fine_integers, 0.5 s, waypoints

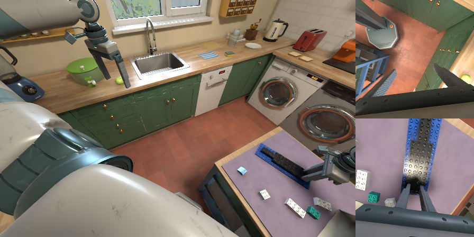R 574 -429 896, 1 0 -100, 97 -23 1, 30. L 399 543 1204, 0 0 -100, 0 100 0, 128. Base. Camera 118 40 1528, 54 32 -77, 51 -86 0
57393,-42926,89634,24575,19502,84,3038,39893,54326,120427,22,-31402,33,12800,0,0,0

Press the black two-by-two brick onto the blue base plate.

57322,-42927,88190,24581,19521,55,0,39920,54334,120428,23,-31398,14,12800,2,16,5
